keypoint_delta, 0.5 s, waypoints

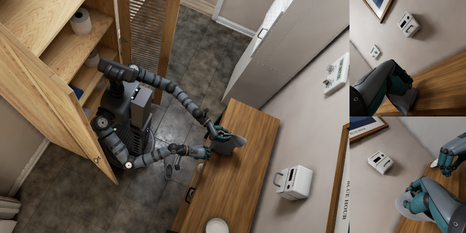R 505 1388 470, 99 4 -13, -13 -5 -99, 9, tips 12 35 124, 21 59 125, 4 59 125, -12 57 122, -28 55 109. L 385 1454 344, 69 72 -6, -72 69 6, 0, tips 14 -40 123, 21 -49 125, 4 -49 125, -13 -51 122, -28 -52 109. Camera 2402, 12 92 38, 99 -13 0

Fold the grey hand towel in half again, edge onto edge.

R497480493498479489500482507t504515495i499492497m500494498r500497499l500500500 L500500500496503500503497499t500497499i500499500m500500500r500500500l500500500
